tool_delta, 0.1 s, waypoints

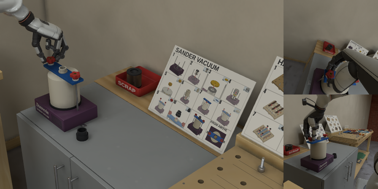R -369 880 1759, -1 100 0, 93 1 36, 29, tips 12 40 175, 35 86 177, 10 94 178, -14 61 80, -31 60 72. Base. Camera 1114, 1 51 86, 100 -1 0

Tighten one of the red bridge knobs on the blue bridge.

R497501500499498542471t525533489i496487495m498477491r500500500l501499500 B500500500
